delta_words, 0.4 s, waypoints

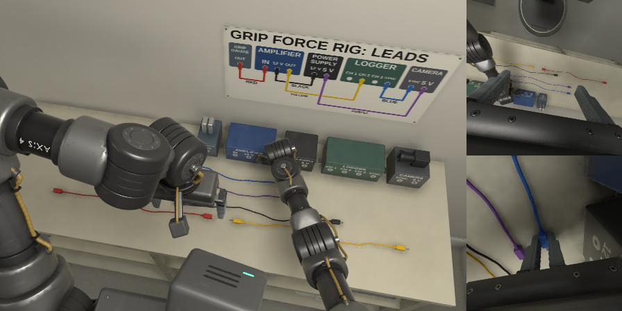R 182 1221 548, 26 97 -5, 19 0 98, 13. L -85 688 266, 0 100 0, -98 0 18, 110. Base. Camera 1235, 0 88 47, 100 1 0

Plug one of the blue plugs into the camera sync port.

R right 5 up 17 near 3 ccw 2 close 5 L right 0 B500500500
